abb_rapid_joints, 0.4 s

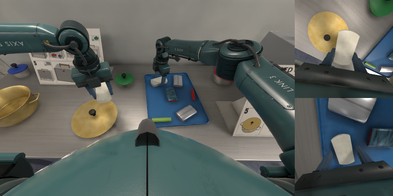R joints 88 5 -110 44 -76 75 -75, 601 -76 31, -1 0 -100, -92 -39 0, 72. L joints 109 49 -106 121 -80 83 -90, 379 176 154, 0 0 -100, 34 -94 0, 52. Torso joints 405. Base. Head 0 52. Camera 104 0 476, 62 0 -79, 0 -100 0
T_ROB_R: MoveAbsJ [87.9,5.1,-109.5,44.0,-76.5,75.1,-75.4], vmax, fine, tool0;
T_ROB_R: g_MoveTo 72.0;
T_ROB_L: MoveAbsJ [109.1,48.7,-105.8,121.0,-79.7,82.6,-90.2], vmax, fine, tool0;
T_ROB_L: g_MoveTo 51.6;
Set_torso [405.1];
Set_base [0.0,0.0,0.0];
Set_head [0.0,52.0];

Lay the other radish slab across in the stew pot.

T_ROB_R: MoveAbsJ [86.7,4.7,-109.7,42.9,-76.8,74.2,-75.9], vmax, fine, tool0;
T_ROB_L: g_MoveTo 46.2;
Set_base [-0.1,0.1,0.0];
